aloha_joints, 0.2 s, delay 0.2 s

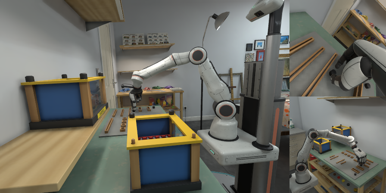R joints 23 20 92 -58 62 62, 615 -350 41, 1 -3 -100, 17 -98 3, 10, tips 22 45 175, 22 90 177, 9 61 103, -14 57 92, -30 55 83. Torso joints 356. Base. Camera 599 813 342, -7 -98 -18, -100 8 -5
[0.399, 0.347, 1.607, -1.012, 1.078, 1.082, 0.07, 0.022, 0.045, 0.175, 0.022, 0.090, 0.177, 0.009, 0.061, 0.103, -0.014, 0.057, 0.092, -0.030, 0.055, 0.083, 0.356, 0.000, 0.000, 0.000]

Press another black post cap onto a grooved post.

[0.397, 0.354, 1.620, -1.017, 1.059, 1.107, 0.12, 0.022, 0.040, 0.176, 0.021, 0.093, 0.178, 0.009, 0.062, 0.106, -0.014, 0.057, 0.093, -0.030, 0.056, 0.084, 0.356, 0.000, 0.000, 0.000]
